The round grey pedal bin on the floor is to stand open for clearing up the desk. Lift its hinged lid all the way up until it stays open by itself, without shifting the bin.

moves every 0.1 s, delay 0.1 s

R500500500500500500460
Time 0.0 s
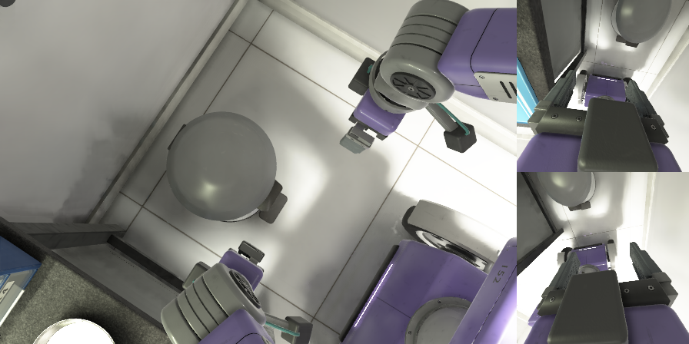C583 R537661289500600500554500584094e586553260 L489665230500600500554500584094e528560186

R498504498500500501460
R496510494499499502460
R492520489498498504500
R487532484498497506500
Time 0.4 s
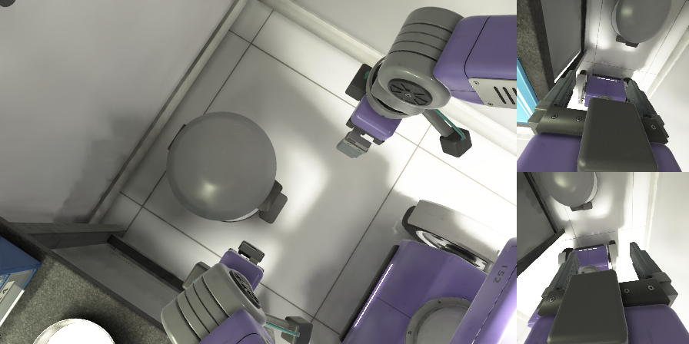C583 R536664287498600499553502585088e585554260 L489665230500600500554500584094e528560186

R485541481498496508460
R485544480498496509460
R487545481499497509460
R488546483500498509462
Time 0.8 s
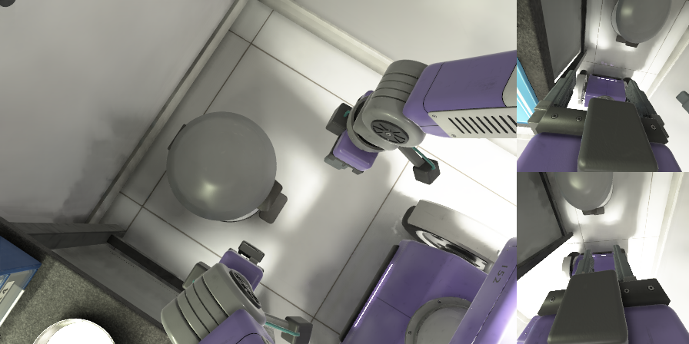C583 R529682278487599496547510587031e577560264 L489665230500600500554500584094e528560186

R488546484500498510500
R488547485501498510500
R489547486502499510500
R490548487503500510500
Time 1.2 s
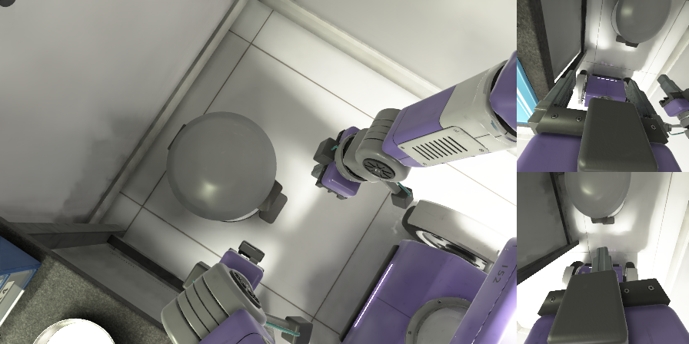C583 R524703271473596496543516589000e568574271 L489665230500600500554500584094e528560186

R491548488504501510500
R492548489505501510500
R492548490507502511500
R493548491508503511500
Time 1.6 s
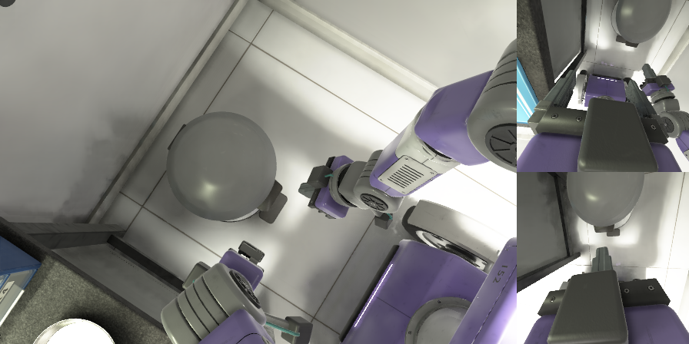C583 R520724266459591503542516589000e557594274 L489665230500600500554500584094e528560186

R493548492509503511500
R493548493510504511500
R494548494511505511500
R494548495512506511500
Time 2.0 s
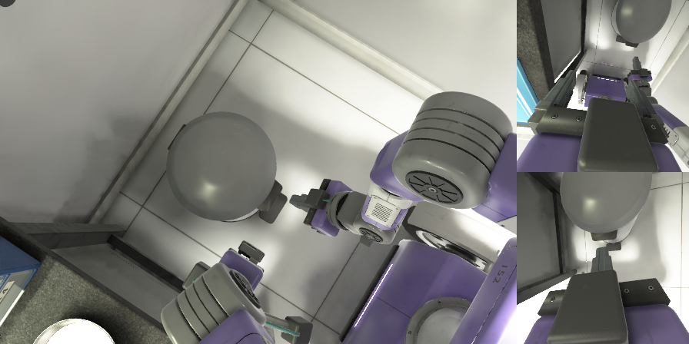C583 R517746262446582517545511589000e548621269 L489665230500600500554500584094e528560186

R495545495513506511500
R496539496513506510500
R498529497510505508500
R499518498506504505500
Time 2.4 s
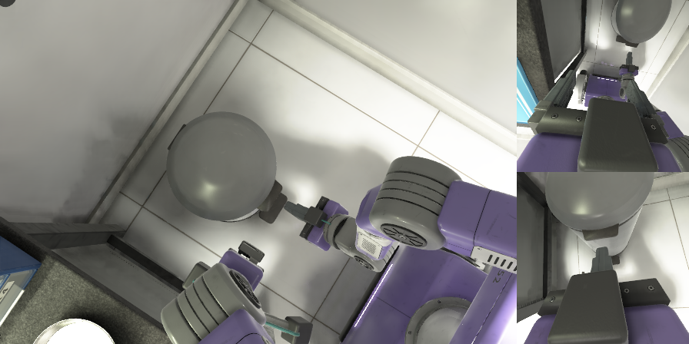C583 R516765260437568536551502586000e548649257 L489665230500600500554500584094e528560186

R499509499504502503500
hold
R500501500500500500500
hold
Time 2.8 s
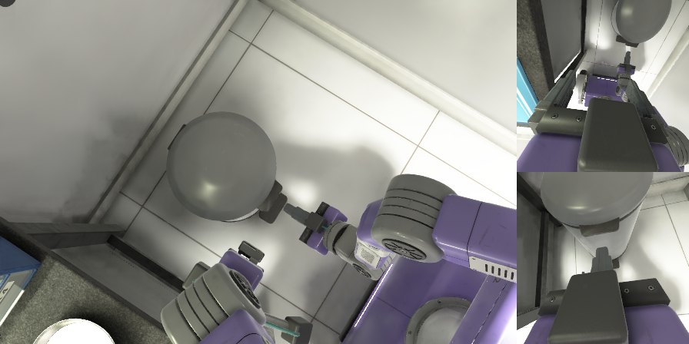C583 R516768260435564541554500584000e551658253 L489665230500600500554500584094e528560186

hold
R496503502
R490508506
R487510509
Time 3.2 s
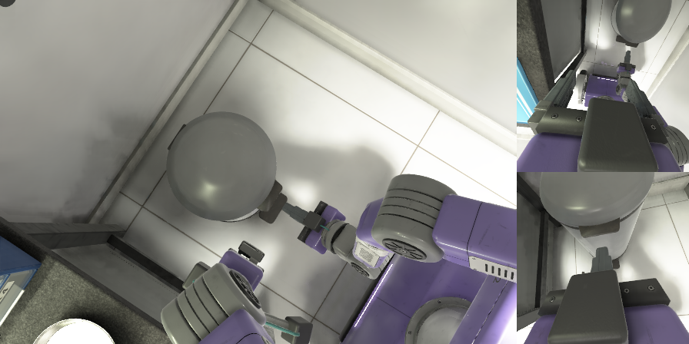C583 R514769261435564541554500584000e551658253 L489665230500600500554500584094e528560186

R486507510
R488502508
R492497505
R496492502
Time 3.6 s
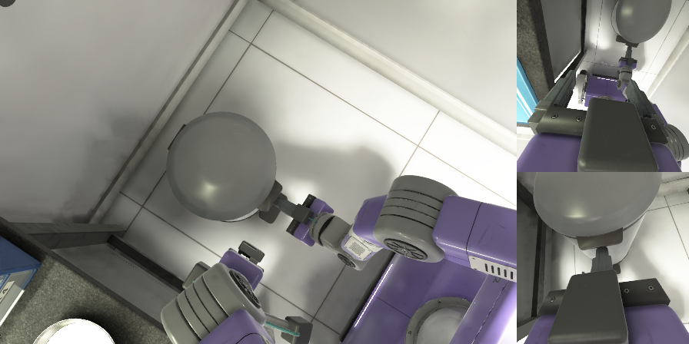C583 R509772265435564541554500584000e552660252 L489665230500600500554500584094e528560186

R498488501
R498478501
R496465502
R493456504
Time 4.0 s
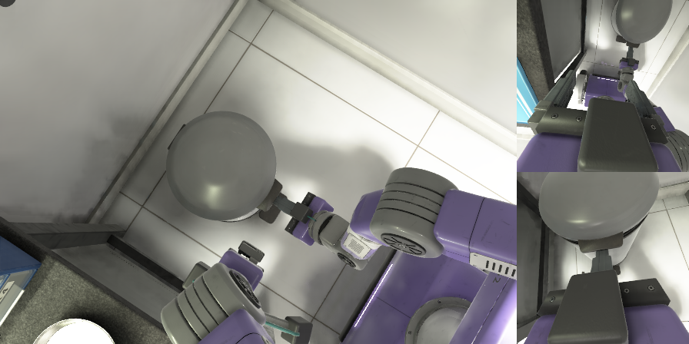C583 R508764265436565541554500584000e550654254 L489665230500600500554500584094e528560186

R490451506
R486450509501500501500
R482451512
R478453514
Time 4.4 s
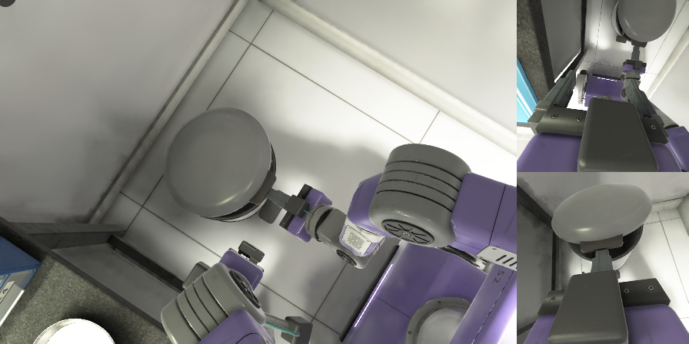C583 R503743268435564541554500584000e545634258 L489665230500600500554500584094e528560186

R475455516
R472458518501500501500
R469461519
R466465521
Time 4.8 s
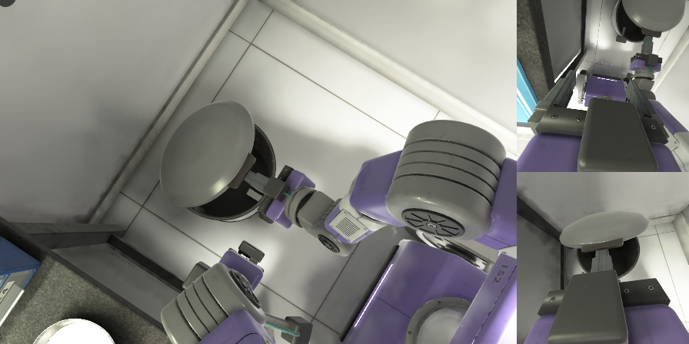C583 R492724275435563542554500584000e544615261 L489665230500600500554500584094e528560186

R464468523
R463473525500500501500
R460477525
R460482525
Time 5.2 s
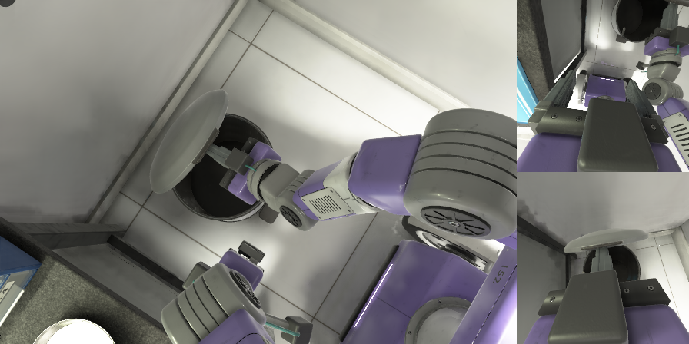C583 R476711286434563542554500584000e546606261 L489665230500600500554500584094e528560186

R462486524
R466491523
R470495520501500501500
R475497516
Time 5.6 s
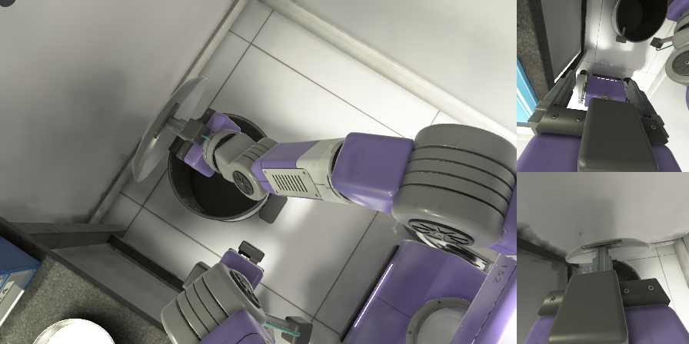C583 R459705296434562542554500584000e544610259 L489665230500600500554500584094e528560186

R481499512
R486500508
R491500505
R496500503
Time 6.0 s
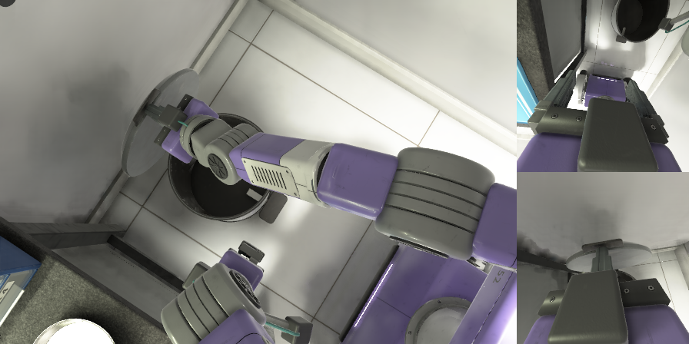C583 R451705301433562542554500584000e542618256 L489665230500600500554500584094e528560186

hold
R500500501500500500500
hold
R500500500500500500540
R505498497500500500540
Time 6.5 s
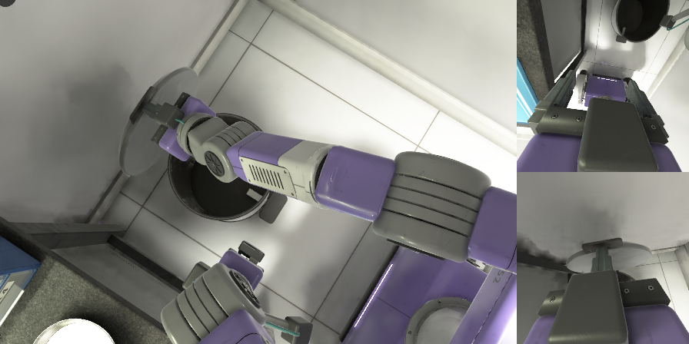C583 R451705301433562542553500585000e542619255 L489665230500600500554500584094e528560186

R512493493500500500540
R522487487500500500540
R532481479500500500540
R538477474500500500540
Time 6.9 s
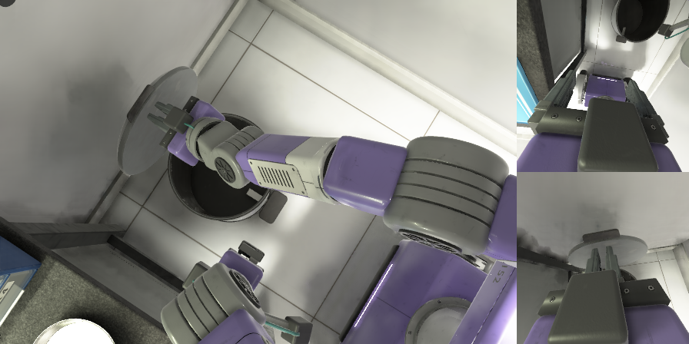C583 R456702298433562542554500584020e544610258 L489666230500600500554500584094e528560186

R540476473500500500540
R534480478500500500540
R524486485500500499530
R513493492
